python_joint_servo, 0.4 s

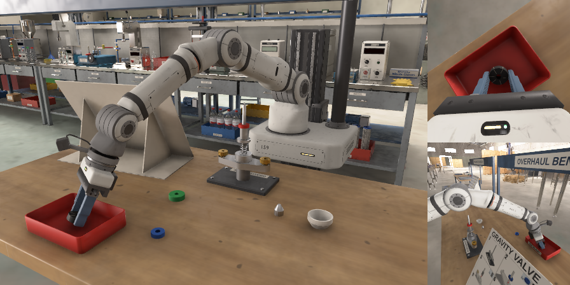R joints 12 62 56 -14 35 27, 853 -195 29, 41 -23 -88, -48 -87 0, 41. Torso joints 505. Base. Camera 1275 421 420, -81 -50 -31, -52 85 -1
arm.servo_j([0.202, 1.086, 0.979, -0.249, 0.619, 0.473])
arm.gripper.move(0.041)
torso.move(0.505)
base.move(0.000, 0.000, 0.000)

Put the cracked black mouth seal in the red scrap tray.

arm.servo_j([0.202, 1.096, 0.976, -0.252, 0.613, 0.476])
arm.gripper.move(0.038)
